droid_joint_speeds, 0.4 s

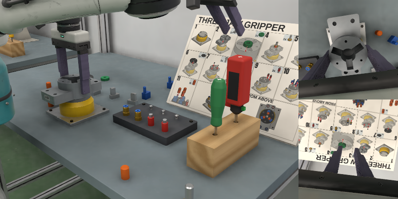R joints 98 36 -87 79 73 -62 33, 707 -171 249, 66 17 -73, -25 97 0, 35. L joints 85 31 -86 124 88 -93 107, 330 83 89, -1 0 -100, -26 97 0, 96. Torso joints 380. Base. Camera 53 -853 414, 46 81 -37, 86 -50 -3

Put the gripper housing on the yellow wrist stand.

[0.00, -0.01, 0.00, -0.01, 0.00, 0.00, 0.00, 0.73, -0.03, 0.01, -0.02, 0.00, -0.04, 0.02, -0.01, 0.33, 0.000, 0.000, 0.000, 0.000]
